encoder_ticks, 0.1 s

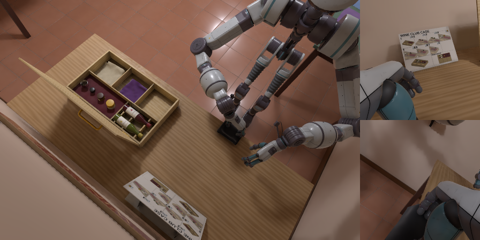R joints 68 33 -57 101 77 -70 -38, 629 8 842, 1 1 -100, 0 100 1, 58, tips 21 19 153, 30 97 155, 6 98 155. L joints 62 47 -43 109 44 -55 54, 771 150 965, 15 -43 -89, -98 2 -17, 69, tips 22 -13 153, 30 -103 155, 6 -103 155. Torso joints 482. Base. Camera 1333 -40 2197, -37 -17 -91, -58 81 8
2819,2423,1396,3198,2922,1255,1613,58,21,19,153,30,97,155,6,98,155,2754,2585,1561,3292,2543,1427,2658,69,22,-13,153,30,-103,155,6,-103,155,482,0,0,2048

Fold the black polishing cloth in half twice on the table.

2823,2426,1400,3204,2927,1249,1617,60,21,18,153,30,98,155,6,98,154,2748,2586,1562,3298,2532,1432,2662,69,22,-13,153,30,-103,155,6,-103,155,482,0,0,2048
